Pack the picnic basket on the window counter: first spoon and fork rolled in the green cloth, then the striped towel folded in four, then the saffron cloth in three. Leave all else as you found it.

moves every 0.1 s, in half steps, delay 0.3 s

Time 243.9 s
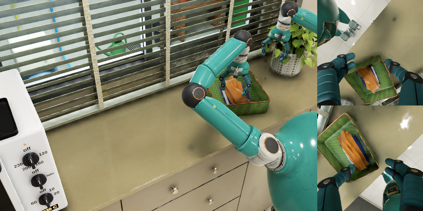C538 R637694596491599506593510466069t500456646i512543646m488543647e707674587 L580700534500600499406500534069t500544646i512457647m488457647e532671485

hold
hold
hold
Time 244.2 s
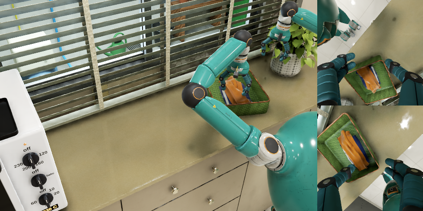C538 R637694596491599506593510466069t500456646i512543646m488543647e707674587 L580700534500600499406500534069t500544646i512457647m488457647e532671485

done
